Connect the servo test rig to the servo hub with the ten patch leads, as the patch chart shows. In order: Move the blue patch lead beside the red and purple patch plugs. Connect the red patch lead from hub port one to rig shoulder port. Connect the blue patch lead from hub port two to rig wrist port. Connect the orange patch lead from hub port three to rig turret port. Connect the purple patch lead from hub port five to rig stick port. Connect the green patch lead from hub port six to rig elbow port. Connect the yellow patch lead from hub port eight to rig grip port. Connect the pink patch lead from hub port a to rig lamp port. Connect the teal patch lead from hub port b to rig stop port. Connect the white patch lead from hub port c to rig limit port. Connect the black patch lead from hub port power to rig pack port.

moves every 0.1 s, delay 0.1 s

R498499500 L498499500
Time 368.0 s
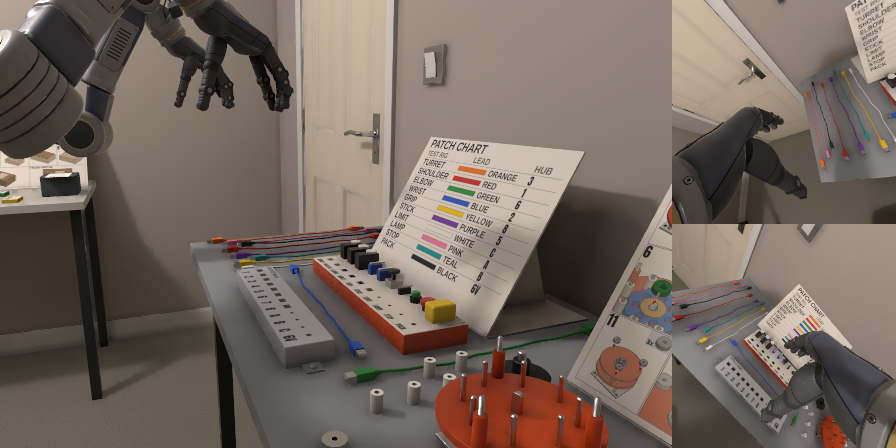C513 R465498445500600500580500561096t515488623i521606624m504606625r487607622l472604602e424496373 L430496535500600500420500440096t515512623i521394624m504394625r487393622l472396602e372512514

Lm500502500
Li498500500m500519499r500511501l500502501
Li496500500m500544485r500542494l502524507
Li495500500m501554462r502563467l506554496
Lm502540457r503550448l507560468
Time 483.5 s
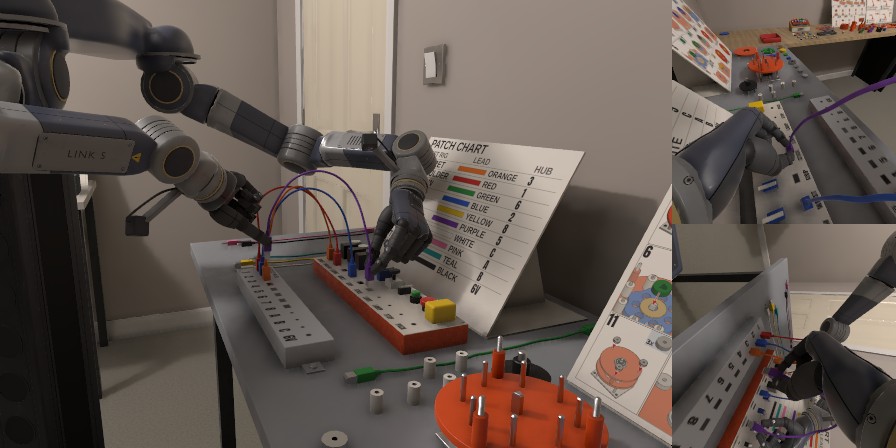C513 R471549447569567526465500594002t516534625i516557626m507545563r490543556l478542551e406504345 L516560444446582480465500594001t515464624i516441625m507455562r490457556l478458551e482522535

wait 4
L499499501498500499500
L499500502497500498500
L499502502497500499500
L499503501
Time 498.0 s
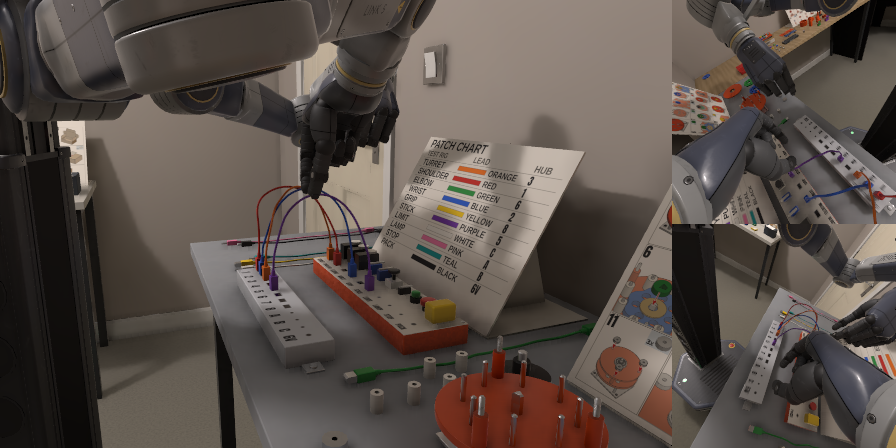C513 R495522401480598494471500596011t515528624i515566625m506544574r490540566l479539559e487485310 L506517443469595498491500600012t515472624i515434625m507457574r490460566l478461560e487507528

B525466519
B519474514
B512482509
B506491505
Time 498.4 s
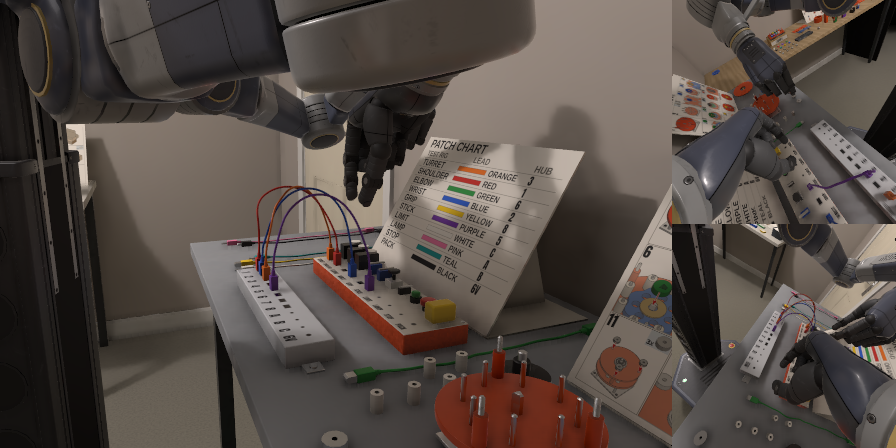C513 R508522390480598493466500594011t515528624i515566625m506544574r490540566l479539559e505485299 L516517433469595496486499599012t515472624i515434625m507457574r490460566l478461560e492507517

hold
hold
hold
hold
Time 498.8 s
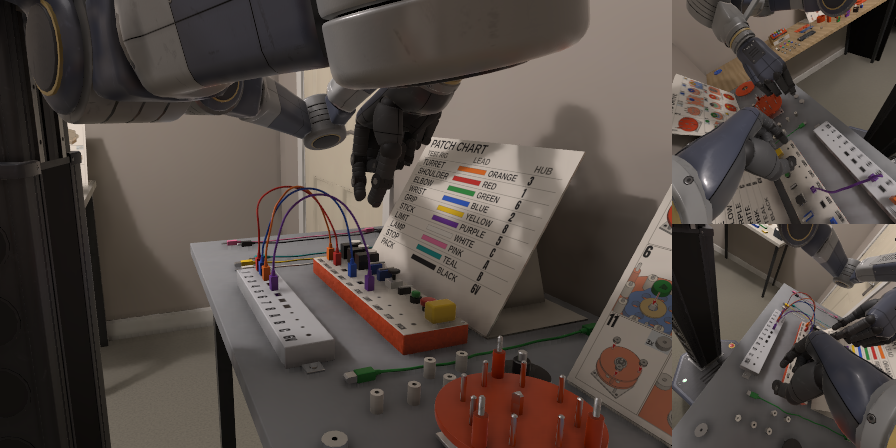C513 R509522390481598493465500594011t515528624i515566625m506544574r490540566l479539559e508485298 L517517432470595496485500599012t515472624i515434625m507457574r490460566l478461560e493507515

hold
hold
hold
hold
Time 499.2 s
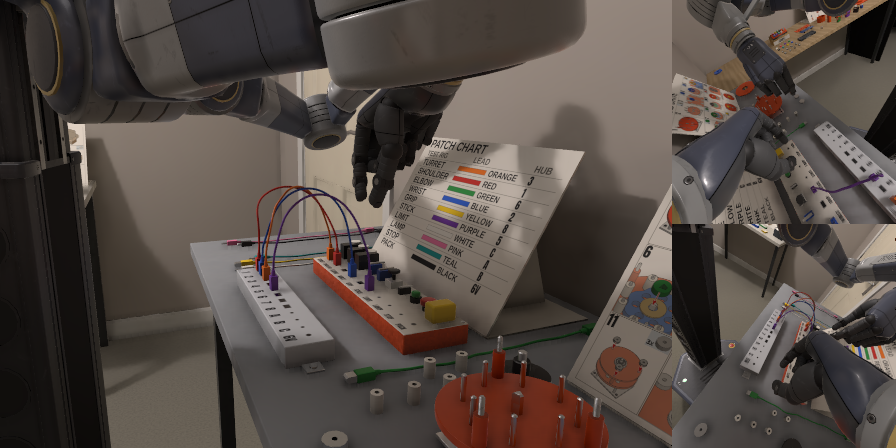C513 R510522389480598493465500594011t515528624i515566625m506544574r490540566l479539559e508485298 L517517432469595496485500599012t515472624i515434625m507457574r490460566l478461560e493507515

R500506501499500501500
R503514501499500503500
R506525501498501506500
R508534501497502508500e507518507
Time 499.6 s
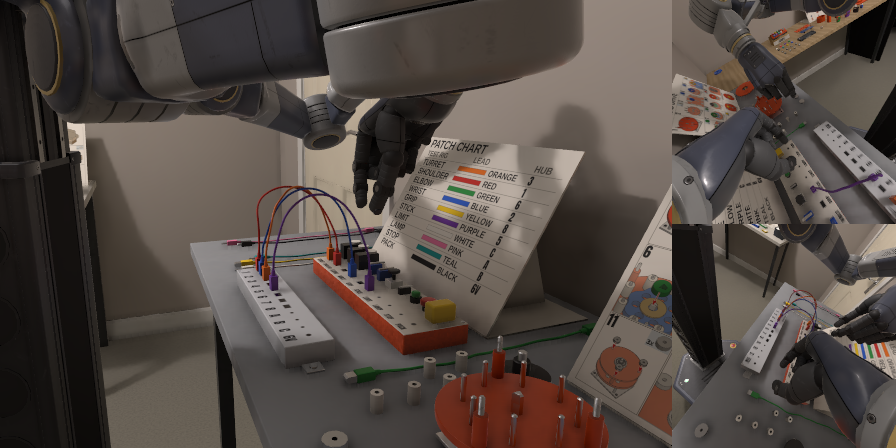C513 R510525390478597492465500594011t515528624i515566625m506544574r490540566l479539559e509487299 L517517432470595496485500599012t515472624i515434625m507457574r490460566l478461560e493507515

R510540502497501509500e509519510
R510542503497501509500e510523513
R510543503497502509500e510524515
R510542502497502509500e509522515
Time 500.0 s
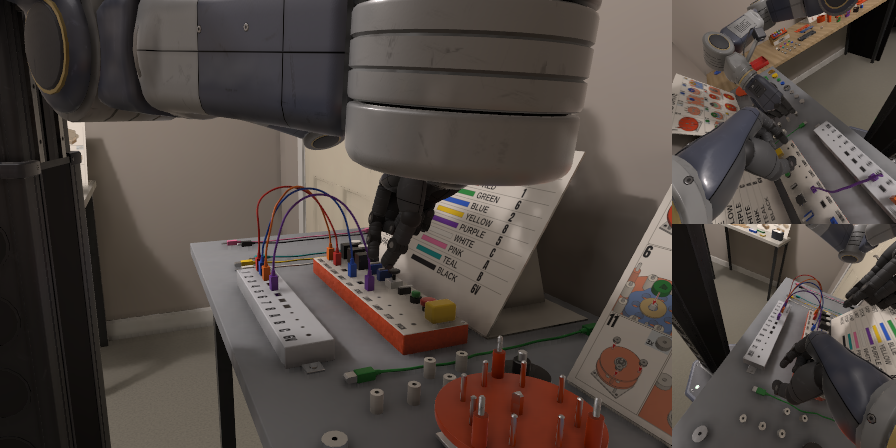C513 R514542391465593488467500594011t515528624i515566625m506544574r490540566l479539559e513496303 L517517432470595496485500599012t515472624i515434625m507457574r490460566l478461560e493507515

R509541502497501509500e508523516
R508537502497501508500e508521517
R506528501498501506500e506515514
R504517501499501503500
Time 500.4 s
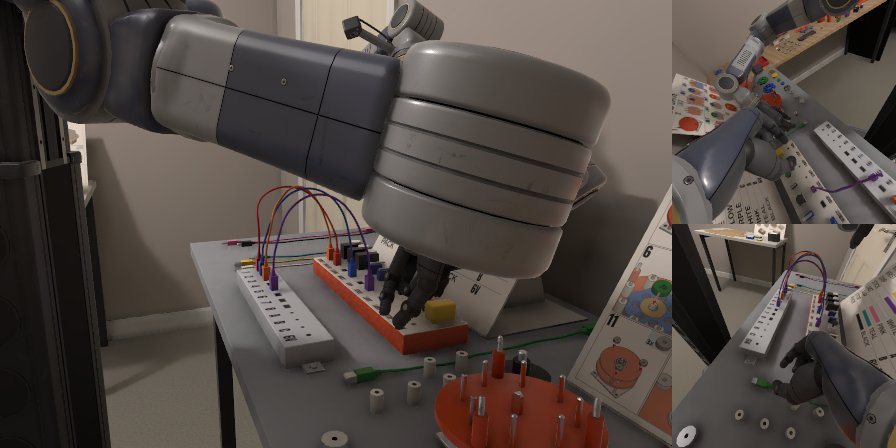C513 R518560391451586484469500595011t515528624i515566625m506544574r490540566l479539559e516506310 L517517432470595496485500599012t515472624i515434625m507457574r490460566l478461560e493507515

R501508500499500501500
hold
R499499500
hold
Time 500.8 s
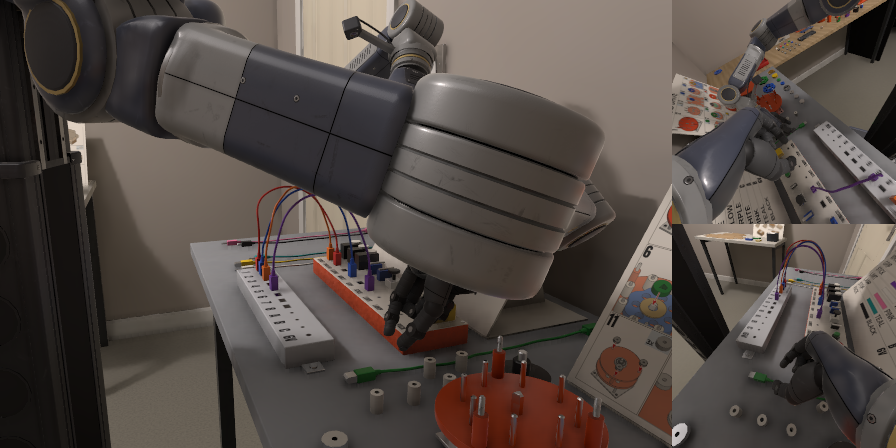C513 R519565391448584483469500595011t515528624i515566625m506544574r490540566l479539559e517509312 L517517432470595496485500599012t515472624i515434625m507457574r490460566l478461560e493507515

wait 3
R499499500
hold
hold
R496503499500500501500
R493507498500500502500
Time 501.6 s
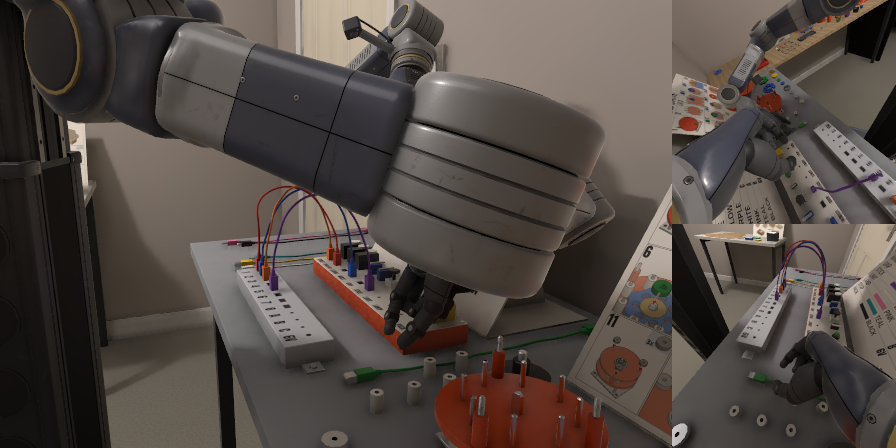C513 R519565392448584483469500595011t515528624i515566625m506544574r490540566l479539559e517508312 L517517432469595496485500599012t515472624i515434625m507457574r490460566l478461560e493507515

R489511496499500502500
R486514494499500503500
R486515494499501502500
R488514496499501501500t500504500i500496500
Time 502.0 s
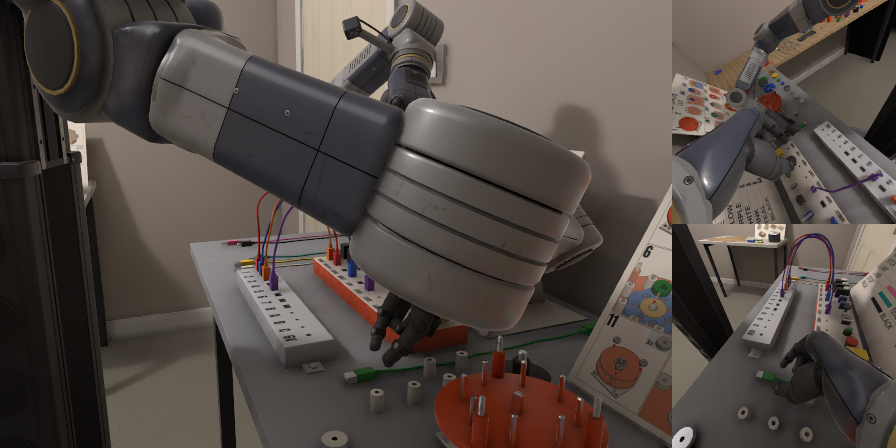C513 R514570390445582483469500595011t515528624i515566625m506544574r490540566l479539559e515512311 L517517432470595496485500599012t515472624i515434625m507457574r490460566l478461560e493507515

R491511497i500495500
R494507498t500504500i500495500e500501500
R497503499t500504500i500494500
Rt500504500i500495500
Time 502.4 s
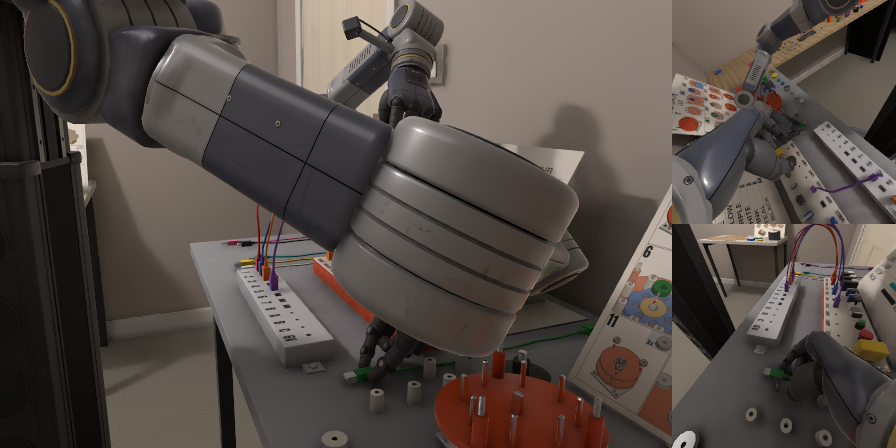C513 R511574389444581482470500595005t515532624i515561626m506544574r490540566l479539559e513514310 L517517432470595496485500599012t515472624i515434625m507457574r490460566l478461560e493507515

Rt501500500i500498500
Rt501505498i501494497m500500499
Rt501511496i502489495m500500497r500500497l500500498
Rt501515495i502487495
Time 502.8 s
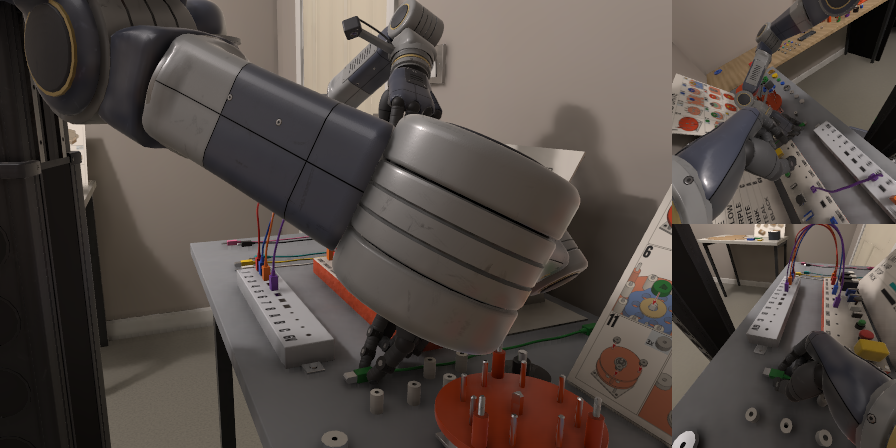C513 R511574389444581482470500595003t515533624i516558625m506544574r490540566l479539559e513514310 L517517432470595496485500599012t515472624i515434625m507457574r490460566l478461560e493507515

Rm500500497r500500497l501500497
Rt501513496m500500497r500500497
Rt502515495i503485495m500500497r500500497l501501498 Lt500501500i500499500
R499498500t502517494i503484494m500500497r500500497l500500498
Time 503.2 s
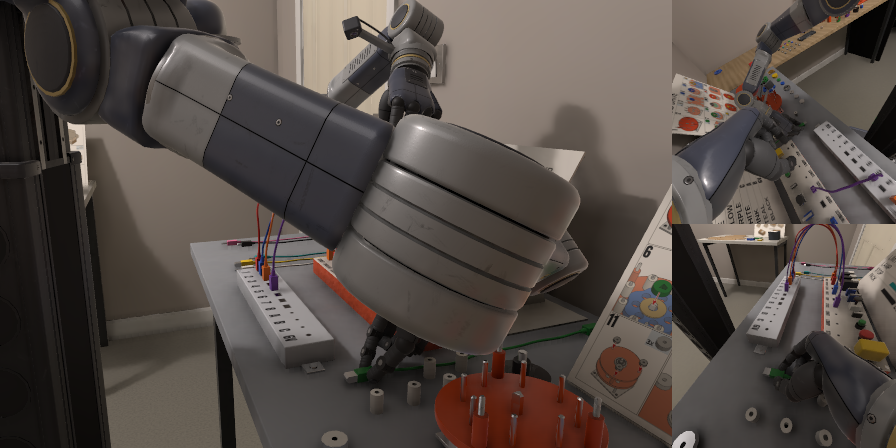C513 R511575389444581482470500595002t515534624i516558625m506544570r490540561l479539556e513514310 L517517432470595496485500599012t515472624i515434625m507457574r490460566l478461560e493507515

R499495500i503483493m500500497r500500497l500500498
R500488501m500500497l500500498
R501481502500500501500m500500497r500501498l500501498
R503471503500501501500t502518494m500500497l500501498
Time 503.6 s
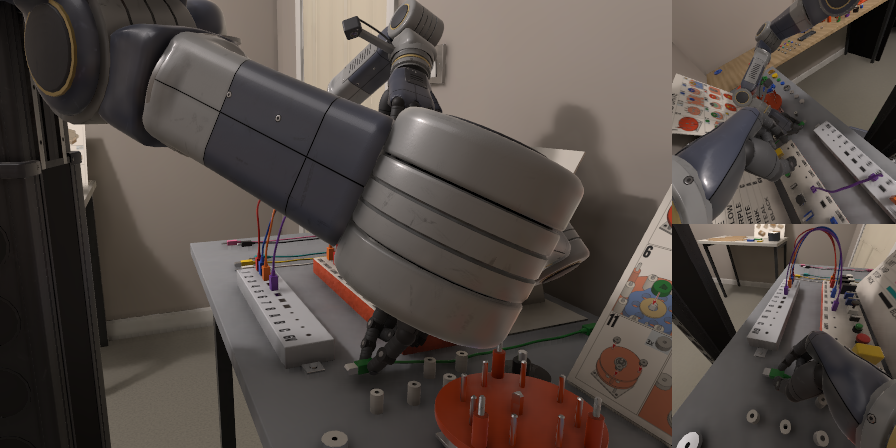C513 R511571389444581482470500595001t515534624i516557625m506544566r490540558l479540553e513513309 L517517432469595496485500599013t515473624i515433625m507457574r490460566l478461560e493507515

R504462505500501501500e506481499
R506456506500501501500m500501498r499501499l500501499e508477501
R506452507499502501500e509477504
R507451507499503502500e508478504
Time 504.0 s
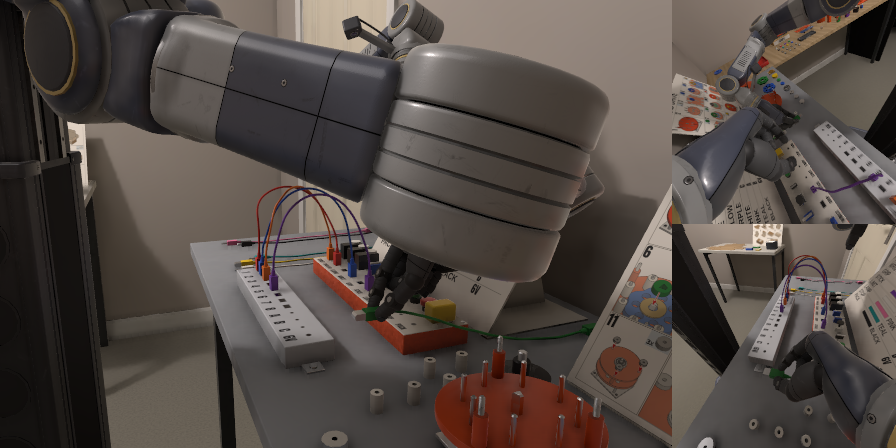C513 R514554391443580483472500596002t515534624i516557625m507545563r490541557l478541551e516505309 L517517432469595496485500599013t515473624i515433625m507457574r490460566l478461560e493507515

R507451507r500501499e507478504
R507451507500503502500e506477504
R507451507500505502500e505477504
R508452506500506503500e504479504
